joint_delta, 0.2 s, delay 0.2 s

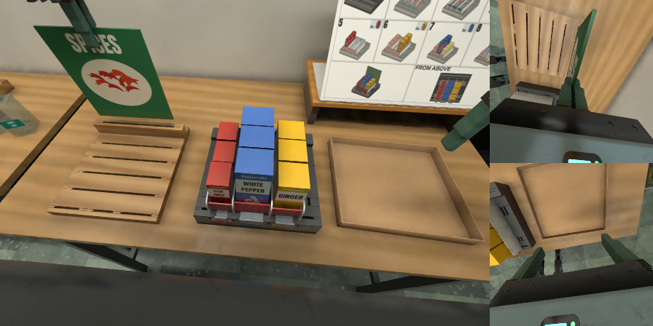R joints 138 67 -85 117 108 -106 53, 414 -330 1058, 0 0 -100, 0 -100 0, 109. L joints 141 42 -96 71 -77 104 -60, 587 325 1095, 0 0 -100, 100 0 0, 4. Torso joints 386. Base. Camera 194 6 1278, 58 5 -81, 8 -100 0

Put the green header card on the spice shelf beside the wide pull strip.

R502500501500501499500500 L515427501510535494585497 T499 B500500500
